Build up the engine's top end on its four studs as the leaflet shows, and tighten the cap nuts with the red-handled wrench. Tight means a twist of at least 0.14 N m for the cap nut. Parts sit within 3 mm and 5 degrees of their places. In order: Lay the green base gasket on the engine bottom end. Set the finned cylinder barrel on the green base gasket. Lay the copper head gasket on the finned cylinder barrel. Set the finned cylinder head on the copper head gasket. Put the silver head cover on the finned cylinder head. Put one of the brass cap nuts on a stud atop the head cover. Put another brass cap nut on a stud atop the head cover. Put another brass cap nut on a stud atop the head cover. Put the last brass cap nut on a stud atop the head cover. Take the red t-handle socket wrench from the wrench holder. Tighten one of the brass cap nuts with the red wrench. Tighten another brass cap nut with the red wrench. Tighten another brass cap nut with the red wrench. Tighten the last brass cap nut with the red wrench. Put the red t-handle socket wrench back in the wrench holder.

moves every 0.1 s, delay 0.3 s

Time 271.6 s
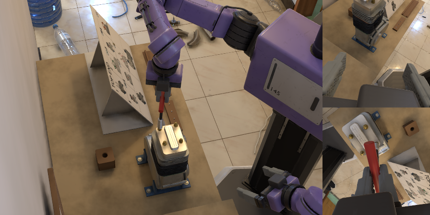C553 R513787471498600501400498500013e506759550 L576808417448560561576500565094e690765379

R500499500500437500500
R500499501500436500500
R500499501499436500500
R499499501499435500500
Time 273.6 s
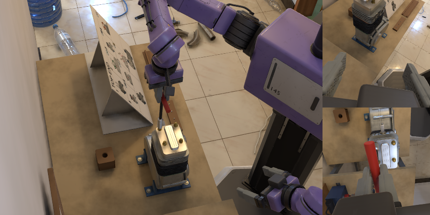C553 R515787471502600501586498551013e508752552 L576808417448560561576500565094e690765379

R501499500500435500500
R501499500500436500500e500499500
R501500500500437500500
R501500500500445500500
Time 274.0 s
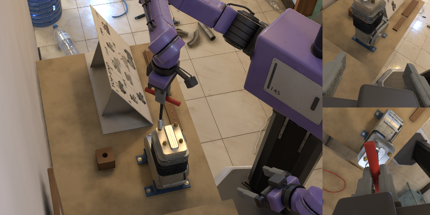C553 R515786471501600502527498596013e509751552 L576808417448560561576500565094e690765379

R501500500500456500500
R501500500501473500500
R501501500
R501502500
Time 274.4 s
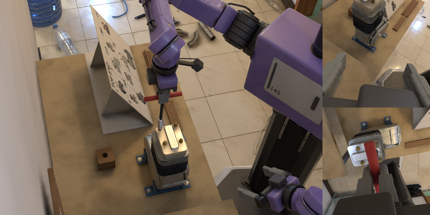C553 R514786472500600502462498592013e509750552 L576808417448560561576500565094e690765379

R500503499
R500504500
R500504500
R501503500
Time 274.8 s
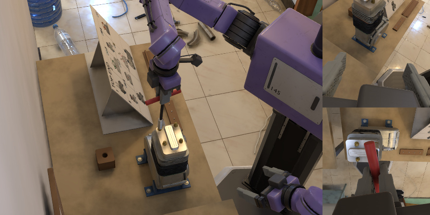C553 R514787471499600503452497588013e509750552 L576808417448560561576500565094e690765379

hold
hold
hold
R500500500499510499500
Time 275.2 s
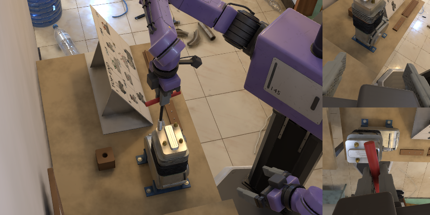C553 R514788471499600503452497588013e509751552 L576808417448560561576500565094e690765379

R500500501499523499500
R500500501499541499500
R500500501500553500500
R500500501500561500500
R500501501500564500500
